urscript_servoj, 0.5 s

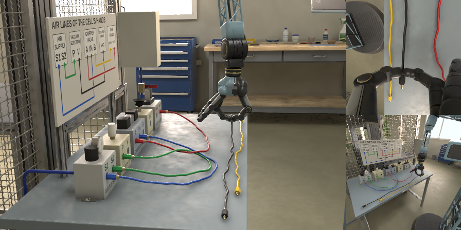R joints 47 70 14 124 41 -20 -68, 427 -228 55, 3 -1 -100, 97 -24 3, 0, tips 0 -15 158, 30 120 161, 0 9 161, -30 120 161. Torso joints 864. Base. Camera 874 1393 493, -13 -96 -24, -99 14 -2
servoj([0.8257, 1.2176, 0.2508, 2.1697, 0.7091, -0.3438, -1.1791])
rq_move(255)
set_thumb([0.000, -0.015, 0.158])
set_index([0.030, 0.120, 0.161])
set_middle([0.000, 0.009, 0.161])
set_ring([-0.030, 0.120, 0.161])
set_torso([0.864])
set_base([0.000, 0.000, 0.0000])

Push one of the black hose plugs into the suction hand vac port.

servoj([0.6292, 1.0714, 0.1241, 2.1170, 0.5889, -0.0799, -1.4570])
rq_move(254)
set_thumb([0.000, -0.008, 0.155])
set_index([0.030, 0.119, 0.162])
set_middle([0.000, -0.001, 0.155])
set_ring([-0.030, 0.114, 0.165])
set_base([0.000, 0.000, -0.0001])
